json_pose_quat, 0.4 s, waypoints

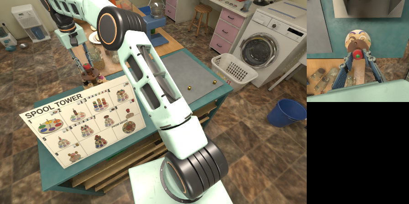R 634 266 229, 0 0 -100, -45 89 0, 38. Base. Head -18 54. Camera -10 113 698, 56 -18 -81, -30 -95 0
{"arm": {"position": [0.634, 0.266, 0.229], "rotation": [0.002, 0.233, -0.973, 0.002], "gripper": 0.038}, "base": [0.000, 0.000, 0.000], "head": [-0.306, 0.949]}

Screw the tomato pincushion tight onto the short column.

{"arm": {"position": [0.634, 0.266, 0.227], "rotation": [0.000, -0.017, -1.000, 0.001], "gripper": 0.026}}
